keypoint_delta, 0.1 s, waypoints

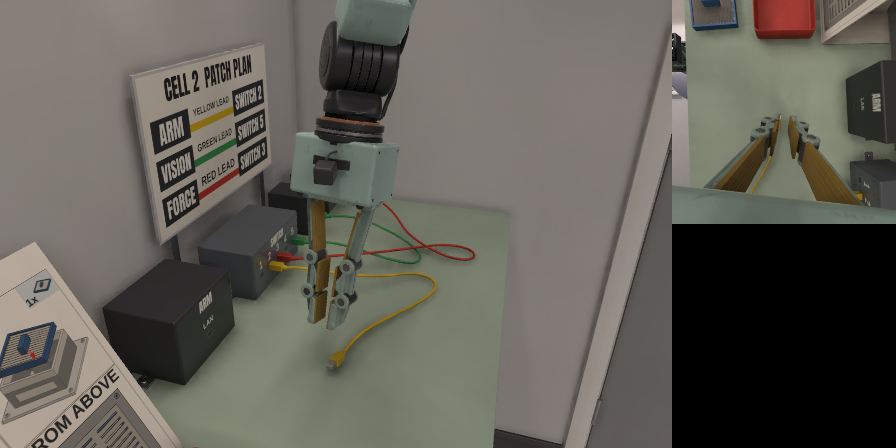R -14 424 614, -12 97 -20, -88 -1 48, 18. Base. Camera 525, 0 43 90, 100 0 0

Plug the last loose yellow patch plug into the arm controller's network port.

R502499490507499499505499494 B500500500
